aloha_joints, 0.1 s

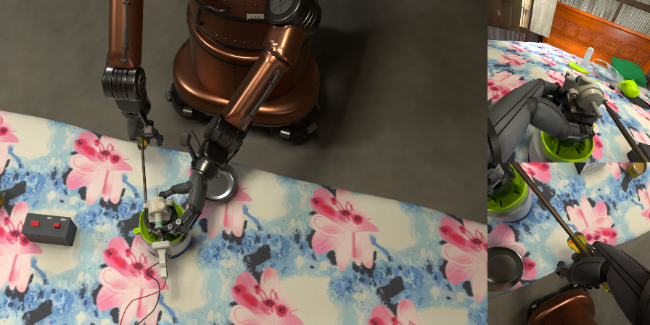R joints -8 76 -15 55 -2 52 74, 596 -71 130, -25 61 -75, 28 -70 -66, 0, tips 26 44 97, 17 33 55, 5 33 55, -8 28 50. L joints 10 104 35 33 -31 -20 44, 774 -5 138, 56 -75 -34, -80 -59 -1, 56, tips 14 -4 105, 18 -72 105, 4 -73 105, -10 -76 102. Torso joints 8. Camera 1172 264 1273, -44 -11 -89, -25 97 1
[0.169, 1.809, 0.609, 0.572, -0.534, -0.345, 0.773, 0.69, 0.014, -0.004, 0.105, 0.018, -0.072, 0.105, 0.004, -0.073, 0.105, -0.010, -0.076, 0.102, -0.145, 1.328, -0.253, 0.961, -0.041, 0.912, 1.299, 0.00, 0.026, 0.044, 0.097, 0.017, 0.033, 0.055, 0.005, 0.033, 0.055, -0.008, 0.028, 0.050, 0.008]

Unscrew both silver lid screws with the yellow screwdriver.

[0.174, 1.806, 0.610, 0.584, -0.542, -0.346, 0.777, 0.51, 0.014, -0.036, 0.099, 0.017, -0.052, 0.102, 0.004, -0.061, 0.104, -0.010, -0.071, 0.103, -0.233, 1.348, -0.351, 0.978, -0.103, 0.883, 1.393, 0.00, 0.026, 0.045, 0.097, 0.017, 0.036, 0.049, 0.005, 0.035, 0.049, -0.008, 0.032, 0.048, 0.008]
